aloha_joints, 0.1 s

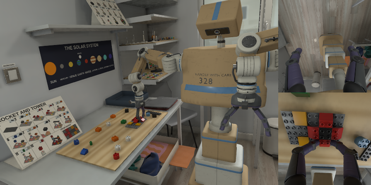R joints 70 129 -116 128 -47 -14 -101, 16 -530 36, 0 0 -100, -100 -2 0, 25, tips 0 -21 145, 0 21 146. L joints 121 9 -110 93 -74 28 -97, 391 119 233, 0 0 -100, 0 -100 0, 126, tips 0 75 146, 0 -74 147. Torso joints 499. Base. Camera 1113 109 591, -83 -48 -27, -47 87 -10
[2.106, 0.159, -1.911, 1.632, -1.288, 0.491, -1.687, 1.00, 0.000, 0.075, 0.146, 0.000, -0.074, 0.147, 1.227, 2.247, -2.030, 2.230, -0.824, -0.236, -1.757, 0.20, 0.000, -0.021, 0.145, 0.000, 0.021, 0.146, 0.499, 0.000, 0.000, 0.000]

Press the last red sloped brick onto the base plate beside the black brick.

[2.106, 0.161, -1.911, 1.633, -1.288, 0.491, -1.687, 1.00, 0.000, 0.075, 0.146, 0.000, -0.074, 0.147, 1.228, 2.247, -2.033, 2.230, -0.821, -0.239, -1.758, 0.08, 0.000, -0.006, 0.140, 0.000, -0.001, 0.138, 0.499, 0.000, 0.000, 0.000]
